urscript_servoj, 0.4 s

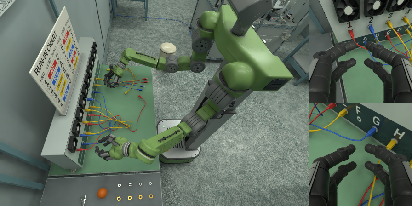R joints 11 -11 73 38 69 -84 56, 652 -137 83, 55 57 -61, 70 -72 -3, 15, tips 18 -16 147, 18 15 147, -18 15 147, -18 -16 147. L joints 33 -20 94 40 70 -92 70, 619 349 217, 78 -29 -56, -34 -94 0, 15, tips 18 16 147, 18 -15 146, -18 -16 146, -18 16 146. Torso joints 697. Base. Camera 472 592 941, -13 -55 -82, -99 7 11
servoj([0.1897, -0.1996, 1.2807, 0.6622, 1.1995, -1.4673, 0.9794]) # right
rq_move(225) # right
set_thumb([0.018, -0.016, 0.147]) # right
set_index([0.018, 0.015, 0.147]) # right
set_middle([-0.018, 0.015, 0.147]) # right
set_ring([-0.018, -0.016, 0.147]) # right
servoj([0.5770, -0.3423, 1.6487, 0.6947, 1.2285, -1.6143, 1.2135]) # left
rq_move(225) # left
set_thumb([0.018, 0.016, 0.147]) # left
set_index([0.018, -0.015, 0.146]) # left
set_middle([-0.018, -0.016, 0.146]) # left
set_ring([-0.018, 0.016, 0.146]) # left
set_torso([0.697])
set_base([0.000, 0.000, 0.0000])

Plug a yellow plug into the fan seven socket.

servoj([0.3432, -0.2006, 1.2002, 0.6086, 1.6083, -1.7799, 0.6566]) # right
set_index([0.018, 0.016, 0.146]) # right
set_middle([-0.018, 0.016, 0.147]) # right
servoj([0.5800, -0.3487, 1.6528, 0.6986, 1.2321, -1.6171, 1.2134]) # left
set_base([0.000, 0.000, 0.0001])
